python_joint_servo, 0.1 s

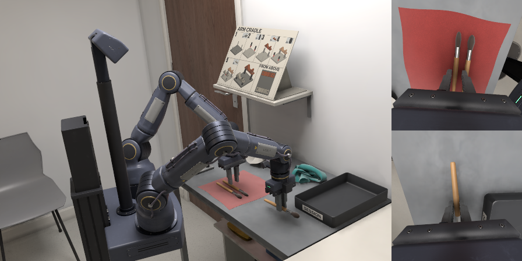R joints 22 41 28 89 -44 62 -85, 520 -257 42, 0 1 -100, 95 31 1, 13. L joints -34 43 -9 100 -16 48 -36, 435 19 45, 0 0 -100, -96 -26 0, 23. Torso joints 430. Base. Camera -104 -1548 913, 23 91 -35, 95 -28 -11
right.servo_j([0.389, 0.712, 0.484, 1.551, -0.765, 1.074, -1.475])
right.gripper.move(0.013)
left.servo_j([-0.592, 0.747, -0.152, 1.743, -0.280, 0.831, -0.625])
left.gripper.move(0.023)
torso.move(0.430)
base.move(0.000, 0.000, 0.000)

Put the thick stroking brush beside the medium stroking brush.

right.servo_j([0.353, 0.688, 0.489, 1.568, -0.750, 1.100, -1.434])
right.gripper.move(0.009)
left.servo_j([-0.596, 0.678, -0.156, 1.803, -0.286, 0.841, -0.628])
